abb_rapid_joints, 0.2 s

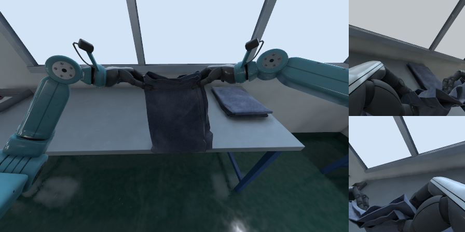R joints 110 48 -90 92 131 -36 42, 578 -68 308, -27 87 -41, 96 24 -12, 3, tips 11 39 124, 19 54 125, 4 58 125. L joints 68 33 -25 101 81 -71 66, 568 87 308, -16 -90 -41, -99 12 12, 1, tips 14 -35 125, 21 -50 125, 9 -52 127. Torso joints 225. Base. Head 0 40. Camera 187 0 488, 77 0 -64, 0 -100 0
T_ROB_R: MoveAbsJ [109.9,47.6,-90.1,92.2,130.8,-36.1,42.2], vmax, fine, tool0;
T_ROB_R: g_MoveTo 2.6;
T_ROB_R: Set_thumb [11.1,38.5,123.6];
T_ROB_R: Set_index [19.0,54.4,124.6];
T_ROB_R: Set_middle [3.7,57.9,125.0];
T_ROB_L: MoveAbsJ [67.7,33.1,-25.0,101.4,81.2,-70.5,65.7], vmax, fine, tool0;
T_ROB_L: g_MoveTo 1.4;
T_ROB_L: Set_thumb [13.9,-34.5,125.2];
T_ROB_L: Set_index [21.4,-49.9,125.2];
T_ROB_L: Set_middle [8.9,-51.9,126.5];
Set_torso [224.8];
Set_base [0.0,0.0,0.0];
Set_head [0.0,40.0];

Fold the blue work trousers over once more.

T_ROB_R: MoveAbsJ [110.0,47.9,-90.1,92.4,130.7,-36.1,42.2], vmax, fine, tool0;
T_ROB_R: g_MoveTo 0.0;
T_ROB_R: Set_thumb [17.9,65.9,111.4];
T_ROB_R: Set_index [19.6,38.7,117.6];
T_ROB_R: Set_middle [4.8,48.9,121.0];
T_ROB_L: MoveAbsJ [67.7,33.2,-24.9,101.6,81.3,-70.6,65.7], vmax, fine, tool0;
T_ROB_L: g_MoveTo 0.0;
T_ROB_L: Set_thumb [19.1,-67.6,110.4];
T_ROB_L: Set_index [19.0,-33.0,116.3];
T_ROB_L: Set_middle [4.7,-39.4,119.7];
